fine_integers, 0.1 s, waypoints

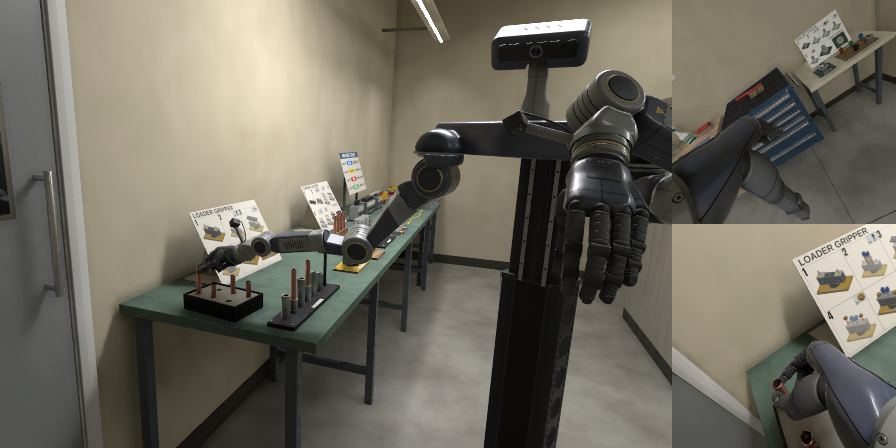R 428 -843 130, 80 -29 -53, -34 -94 0, 4, tips 15 32 124, 16 59 125, 7 44 65, -10 41 58, -21 40 52. L 517 267 416, 13 -4 -99, -89 -45 -9, 96, tips 15 12 123, 21 -106 124, 4 -106 125, -13 -107 122, -28 -104 102. Base. Camera 1027 432 561, -67 -72 -20, -73 68 3
42754,-84294,12983,25732,-4481,14200,373,1489,3246,12398,1571,5851,12550,683,4387,6510,-962,4077,5771,-2114,3981,5231,51657,26705,41576,-26413,16345,-2025,9600,1509,1197,12310,2107,-10566,12423,401,-10620,12530,-1252,-10688,12155,-2812,-10439,10221,0,0,0

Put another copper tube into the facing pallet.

41390,-83770,17890,25731,-4486,14204,0,1603,4125,12168,1688,4980,12232,685,4487,6251,-969,4111,5709,-2116,4075,5184,51647,26806,41560,-26414,16346,-2051,9600,1509,1197,12310,2107,-10566,12423,401,-10620,12530,-1251,-10688,12155,-2812,-10439,10221,52,43,6
